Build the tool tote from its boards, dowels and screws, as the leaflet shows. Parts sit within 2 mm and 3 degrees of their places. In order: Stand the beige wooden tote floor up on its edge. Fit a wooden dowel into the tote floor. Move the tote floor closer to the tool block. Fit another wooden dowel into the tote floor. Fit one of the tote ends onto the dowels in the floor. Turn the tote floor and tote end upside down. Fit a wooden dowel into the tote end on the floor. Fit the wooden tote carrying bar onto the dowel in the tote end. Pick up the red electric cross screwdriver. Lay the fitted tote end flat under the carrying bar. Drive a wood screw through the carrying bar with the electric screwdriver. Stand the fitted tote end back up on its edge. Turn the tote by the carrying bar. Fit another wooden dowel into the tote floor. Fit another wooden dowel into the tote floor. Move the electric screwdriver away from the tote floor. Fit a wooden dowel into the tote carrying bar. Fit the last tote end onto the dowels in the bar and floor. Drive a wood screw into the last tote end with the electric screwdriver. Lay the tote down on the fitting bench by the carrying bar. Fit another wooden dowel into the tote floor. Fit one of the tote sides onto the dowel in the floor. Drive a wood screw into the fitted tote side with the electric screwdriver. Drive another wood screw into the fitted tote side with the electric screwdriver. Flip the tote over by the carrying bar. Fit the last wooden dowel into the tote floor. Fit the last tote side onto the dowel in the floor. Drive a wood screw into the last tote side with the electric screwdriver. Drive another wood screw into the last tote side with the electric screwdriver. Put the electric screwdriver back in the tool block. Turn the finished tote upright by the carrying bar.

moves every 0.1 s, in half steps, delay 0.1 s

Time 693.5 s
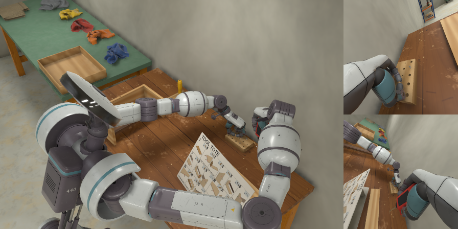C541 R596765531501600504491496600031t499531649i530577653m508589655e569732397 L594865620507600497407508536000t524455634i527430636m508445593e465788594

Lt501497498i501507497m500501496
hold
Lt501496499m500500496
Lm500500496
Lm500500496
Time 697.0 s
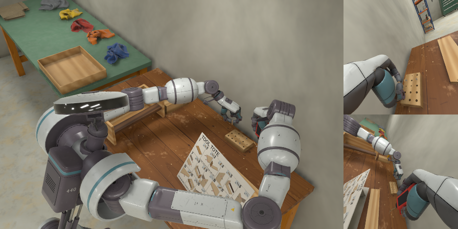C541 R595765531501600504491496599032t500531649i532577653m506589655e569732397 L584833621522597488412525540000t524455633i527431636m509445582e440784614

L446400507482512477500t501495498m500499498e432500531
L448398510482512477500i501505497m500499498e439502525
L448398510483512477500e446504520
L446402509483512479500e451506516
L443402511483510479500e453506515
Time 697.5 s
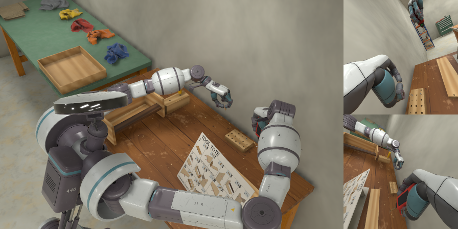C541 R596766531500600504491496599032t500531649i532577653m506589655e569732397 L572809623537589474422545543000t524455632i528432635m509444579e427784620

L439406512483510479500e451506512
L426420516485512479500e443510513
L411438522487512482500e433514511
L398468528490510486500e421518511
L392492531493508491500
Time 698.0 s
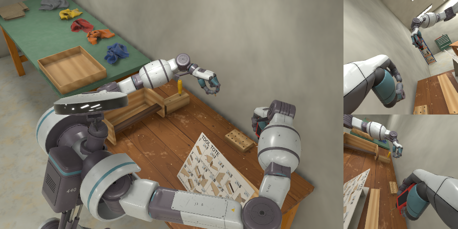C541 R596766531500600504491496600032t500531649i532577653m506589655e569732397 L555787626549578461435562543000t524455632i528432635m509444579e412786624

L389518533497506495500
L399526532
L436520522
Rt514544486m500479492
L500502500
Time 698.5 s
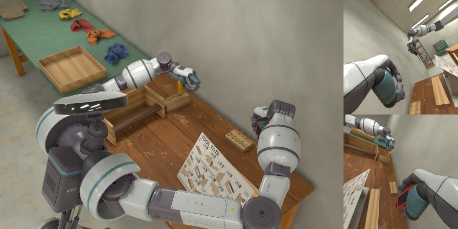C541 R595765531501600504491496599032t500531649i532577653m506589655e569732397 L531789634551575458439566544000t524455632i528432635m509444579e391791625

Lt501497499i500503498
Lt501498500i500502499m500501501
Lm500501503
L496500501
Lm500500503
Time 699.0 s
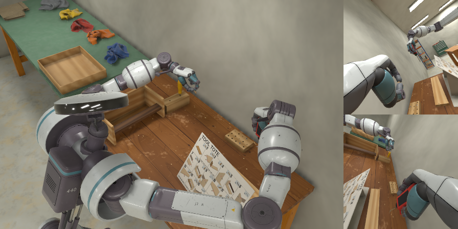C541 R596765531500600504491496600031t499531649i532577653m506589655e569732397 L531789633551575457439566544000t524455633i527431635m509445580e392791625

hold
hold
L457512513502502498500e463496502
L415526527e429500501
L389532537502502498500m500500501e412502496
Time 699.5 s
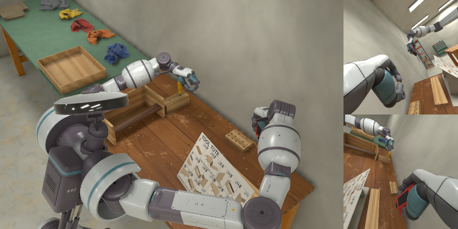C541 R596766531500600504491496600031t499531649i532577653m506589655e568732397 L529790634551575457440566545000t524455633i527431635m509445583e390791625

L389534533500504498500i500503499m500501500e418504493
L393532533t501496498i501504498m500500499e420498493
L396536532502504500500m500500497
L396532532502504500500t501495498i501505498
L393532533502504500500m500499497
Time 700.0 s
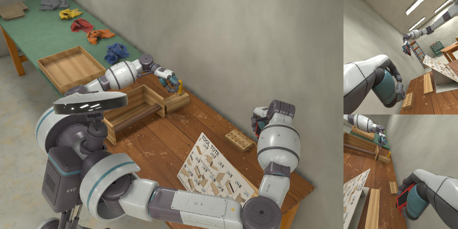C541 R596766531501600504491496600031t499531649i532577653m506589655e569732397 L501798643551575458442567546000t525455633i528431635m509445582e368791623

L391530535504504503500e431480491
L391528535505502507500i501505497e430468493
L393522537508500511500e432460493
L395520538512500516500e436456494
L397514538515500519500e438448494
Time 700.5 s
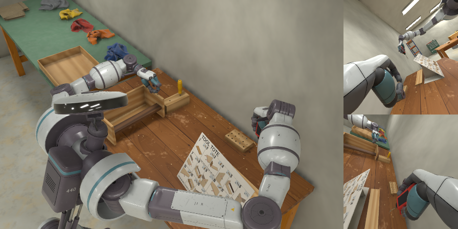C541 R595765531501600504491496599031t499531649i532577653m506589655e568732397 L474806652548578460440563550000t525455633i528432635m509444579e349785620

L397512538517498523500e440442494
L398508540518496527500
L398508542520494528500
L398508542522494528500
Ri498479491m501478491 L398506540521494530500
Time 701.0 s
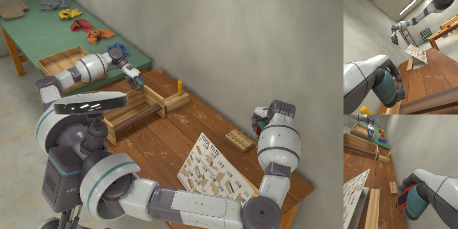C541 R596765531500600504491496599031t499531649i532577653m506589655e569732397 L448810663533591474428542556000t525455633i528432635m509444579e334771618

L402508539521496530500
L409508538520496528500
L424514530517496521500
L442520523512496516500
L463534514508498511500t500495498i500504498
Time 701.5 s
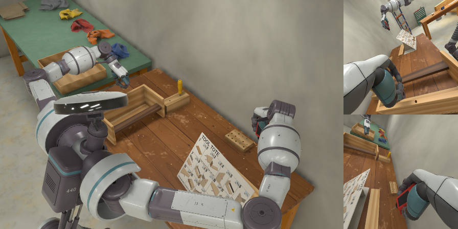C541 R596765531500600504491496599031t498531649i532576652m508589655e569732397 L423813673512599492419514557000t525455633i528432635m509444579e323758615

L482544509t500497499i500503499
L493548503t500498499i500502499m500501502
L498540500m500501503
L500522500m500501503
Lm500500503
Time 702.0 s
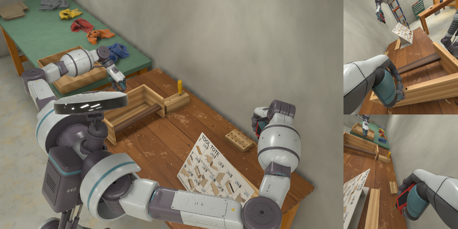C541 R596766531500600504491496600031t498531649i532576652m508589655e569732397 L418823676507600495418509557000t524455633i527431636m509445581e322758614

Rt517543486
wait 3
L500500500
hold
hold
Rt518544486 L498506500
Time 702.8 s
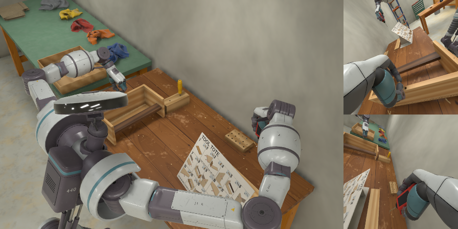C541 R596765531501600504491496600031t498531649i532576652m508589655e569732397 L418824675507600496418508557000t524455633i527431636m509445583e322758614

L496514499
L494518499
L496516499
L498514502
L498514500
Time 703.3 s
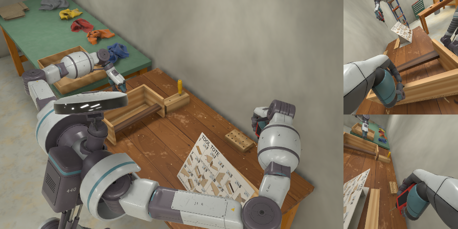C541 R596765531501600504491496600031t499531649i532576652m508589655e569732397 L417827675507600495418508557000t524455633i527431636m509445583e322758614

L500514500
L500512500
Li501504498
L498506502t501497499m500500499
Li501505498m500500498
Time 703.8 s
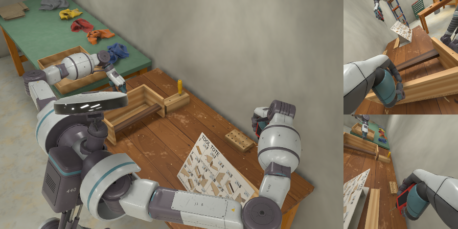C541 R596765530501600504491496600031t499531649i532576652m508589655e569732397 L417830675507600496418508557000t524454633i527431635m509445583e322759614

Lt501496499m500500497
Rt519544486 L500500502i501506498m500500497
hold
Li501506497m500499498
hold
